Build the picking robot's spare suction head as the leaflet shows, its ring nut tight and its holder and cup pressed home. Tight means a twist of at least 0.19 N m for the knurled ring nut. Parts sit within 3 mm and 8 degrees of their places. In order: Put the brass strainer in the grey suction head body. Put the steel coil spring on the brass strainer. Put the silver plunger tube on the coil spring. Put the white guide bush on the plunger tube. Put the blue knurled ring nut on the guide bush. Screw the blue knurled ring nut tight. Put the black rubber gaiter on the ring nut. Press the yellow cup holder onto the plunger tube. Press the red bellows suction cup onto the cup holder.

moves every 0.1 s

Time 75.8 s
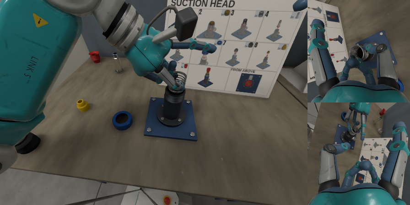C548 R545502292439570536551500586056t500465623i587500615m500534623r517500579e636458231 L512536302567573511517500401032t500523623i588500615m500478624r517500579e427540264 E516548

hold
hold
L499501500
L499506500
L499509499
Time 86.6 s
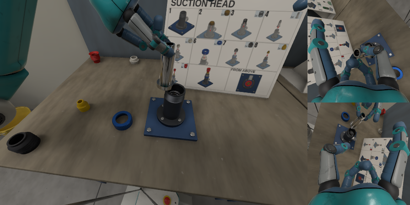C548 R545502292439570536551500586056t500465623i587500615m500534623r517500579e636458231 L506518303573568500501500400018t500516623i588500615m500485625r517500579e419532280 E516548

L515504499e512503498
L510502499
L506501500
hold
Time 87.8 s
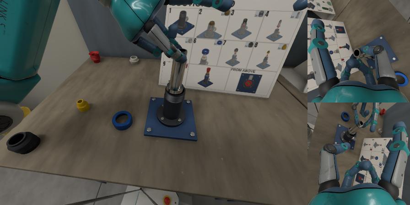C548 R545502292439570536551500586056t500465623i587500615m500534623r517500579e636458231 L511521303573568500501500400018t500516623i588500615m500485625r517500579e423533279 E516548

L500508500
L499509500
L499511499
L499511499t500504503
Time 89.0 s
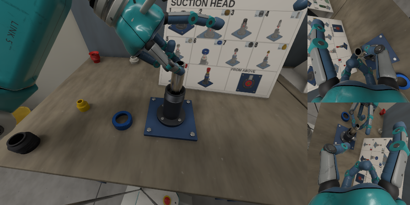C548 R545502292439570536551500586056t500465623i587500615m500534623r517500579e636458231 L511527303573568500501500400018t500519623i588500615m500488624r517500579e420535276 E516548

Lt500509499m500495500
Lt500512501m500495500
Lt500515501m500495499
Lt500511501m500495499
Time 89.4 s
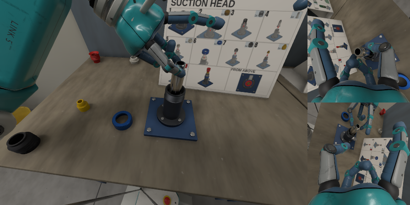C548 R545502292439570536551500586056t500465623i587500615m500534623r517500579e636458231 L511527303573568500501500400035t500531623i588500615m500483623r517500579e421535276 E516548

Lt500505500m500495499
Lt500499500m500494500
Lm500493500
Lm500493500
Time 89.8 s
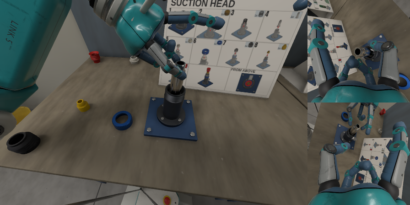C548 R545502292439570536551500586056t500465623i587500615m500534623r517500579e636458231 L511527303573568500501500400046t500536623i588500615m500477623r517500579e421535276 E516548

Lm500492500
Lm500492501
Lm500493501
hold
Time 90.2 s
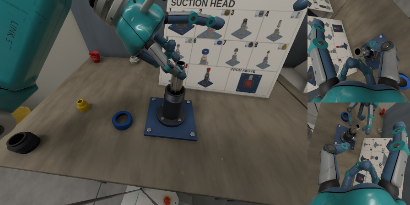C548 R545502292439570536551500586056t500465623i587500615m500534623r517500579e636458231 L511527303573568500501500400054t500535623i588500615m500468623r517500579e421535276 E516548

L493493499m500497500e498500499
L482483499e493498502
L471475503501498500500e486495506
L464471509501496499500e481493507
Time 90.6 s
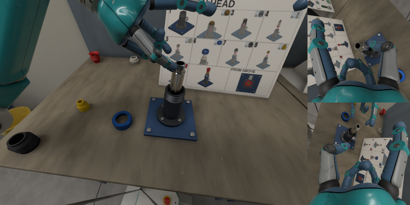C548 R545502292439570536551500586056t500465623i587500615m500534623r517500579e636458231 L504521304573568502502500400057t500535623i588500615m500465623r517500579e417534277 E516548

L463478520501493498500e478493504
L466491533501490498500e478496500
L470502542501489498500e482498496
L474508546501488498500e486499494
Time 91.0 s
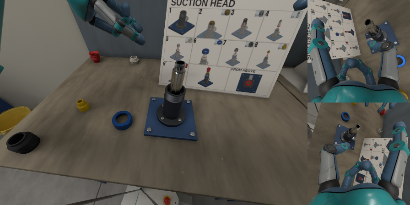C548 R545502292439570536551500586056t500465623i587500615m500534623r517500579e636458231 L489516317574566512515501401057t500535623i588500615m500465623r517500579e409531277 E516548

L477513547501488497500e490500494
L479516547501488497500e493501495
L480519546501488498500e496501496
L481520545502488498500e499501497
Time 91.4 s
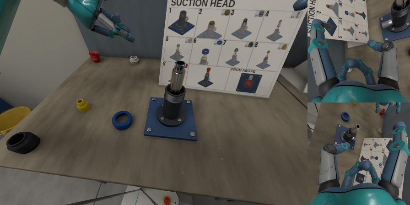C548 R545502292439570536551500586056t500465623i587500615m500534623r517500579e636458231 L480522338574562526532501405057t500535623i588500615m500465623r517500579e406531276 E516548

L482522544502488498500e502502498
L484524544501488498500e505501500
L485525544501488498500e507501502
L486527543502488498500e509501504
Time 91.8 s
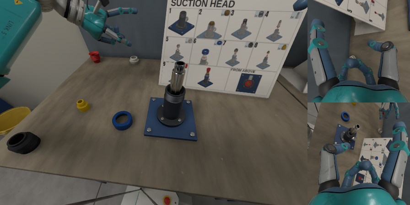C548 R545502292439570536551500586056t500465623i587500615m500534623r517500579e636458231 L473533358570559539548501412057t500535623i588500615m500465623r517500579e407532276 E516548

L486529542502488498500e511501505
L488530541502488497500e513499507
L490532540501488497500e516498510
L493534538501488498500e518497512
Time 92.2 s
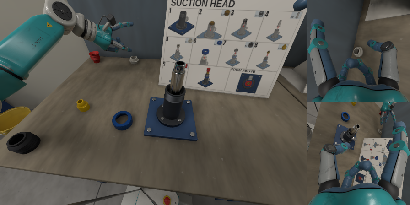C548 R545502292439570536551500586056t500465623i587500615m500534623r517500579e636458231 L468546376565556552562500422057t500535623i588500615m500465623r517500579e413531279 E516548

L498532533501489498500e519496512
L503529525501491498500e519496511
L504520515501494499500e514497507
L502508506
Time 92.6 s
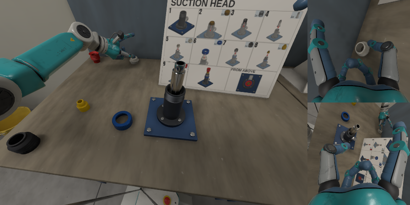C548 R545502292439570536551500586056t500465623i587500615m500534623r517500579e636458231 L468558388559553561572499430057t500535623i588500615m500465623r517500579e420530284 E516548

hold
L500498499
hold
L504502503
L508508509
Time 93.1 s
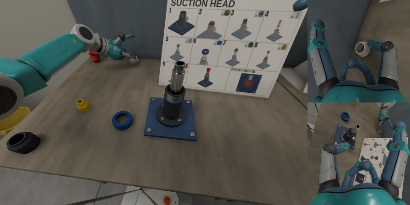C548 R545502292439570536551500586056t500465623i587500615m500534623r517500579e636458231 L468559389559553561572500431057t500535623i588500615m500465623r517500579e421529285 E516548

L510513510
L508515508
L504511504
hold
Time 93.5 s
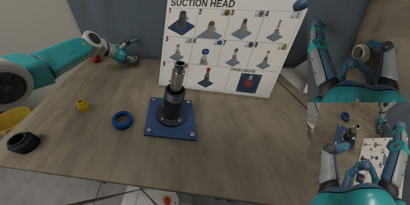C548 R545502292439570536551500586056t500465623i587500615m500534623r517500579e636458231 L471565393559553561572500431057t500535623i588500615m500465623r517500579e425526289 E516548

L500499499
hold
Lt500498500m500502500
Lt500488500m500505502
hold
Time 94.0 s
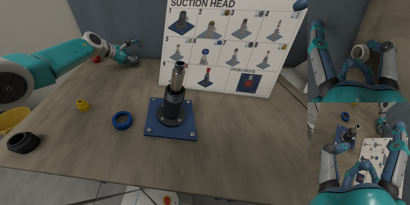C548 R545502292439570536551500586056t500465623i587500615m500534623r517500579e636458231 L471566393559553561572500431052t500532624i588500615m500466624r517500579e425526289 E516548

Lm500506501
Lm500508499
Lm500509499
Lm500508499
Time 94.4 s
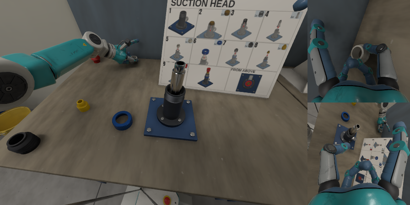C548 R545502292439570536551500586056t500465623i587500615m500534623r517500579e636458231 L471566393559553561572500431037t500524624i588500615m500474624r517500579e425526289 E516548

Lt500499499m500508499
Lm500509498
Lt500498498m500509497
Lt500496498m500510496
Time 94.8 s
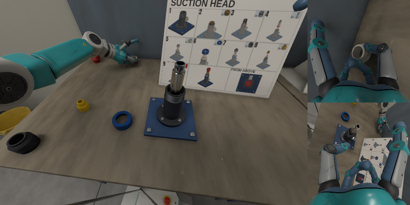C548 R545502292439570536551500586056t500465623i587500615m500534623r517500579e636458231 L471565393559553561572500431034t500525623i588500615m500478624r517500579e425526289 E516548

Lt500494498m500511496
Lt500492498
Lt500491498m500511496
L500495500
L500489500
L500479500
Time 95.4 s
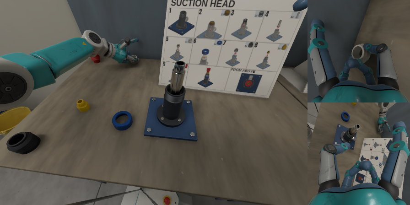C548 R545502292439570536551500586056t500465623i587500615m500534623r517500579e636458231 L471564393559553561572500431033t500524623i588500615m500478625r517500579e424526289 E516548

L499472500e496501498
L500476499
L500488499
hold
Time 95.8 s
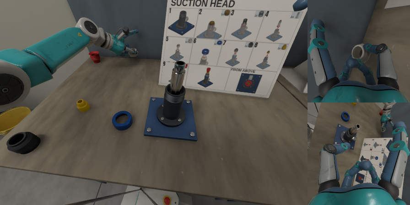C548 R545502292439570536551500586056t500465623i587500615m500534623r517500579e636458231 L471556393559553561572500431033t500524623i588500615m500478625r517500579e423526289 E516548

hold
L500497498
L503491489500503500500
L505485477500506500500
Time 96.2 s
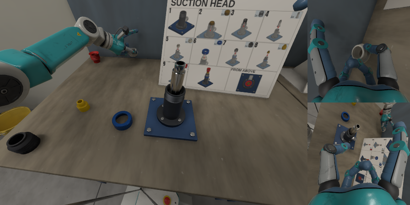C548 R545502292439570536551500586056t500465623i587500615m500534623r517500579e636458231 L472554391560553560571500430033t500524623i588500615m500478625r517500579e422527288 E516548

L507478466501509500500
L508472459501510500500e486512479
L508469456500511499500e487510480
L508468456500512499500e486508484
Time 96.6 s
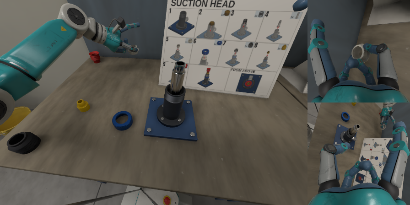C548 R545502292439570536551500586056t500465623i587500615m500534623r517500579e636458231 L475544375567553552561500421033t500524623i588500615m500478625r517500579e416532279 E516548

L509469455500513500500e486506486
L509469454500512500500e487504488
L509470454500512499500e488503489
L509471453500513499500e489502491
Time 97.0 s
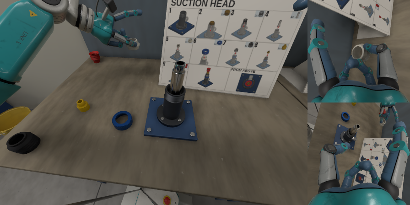C548 R545502292439570536551500586056t500465623i587500615m500534623r517500579e636458231 L479532355575553539546500411033t500524623i588500615m500478625r517500579e411534273 E516548

L509472453500513500500e490501492
L509473452500512500500e492501493
L510474452500512499500e494501494
L511477452499512499500e496501496
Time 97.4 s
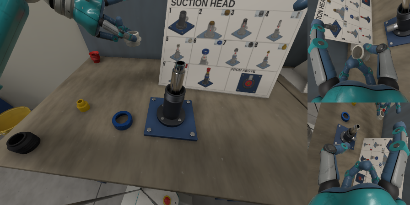C548 R545502292439570536551500586056t500465623i587500615m500534623r517500579e636458231 L483521334581553525529501404033t500524623i588500615m500478625r517500579e407535270 E516548

L513479451499512500500e499501497
L516481451500512500500e502501498
L520484452500512499500e506502499
L523488455500512499500e511503500
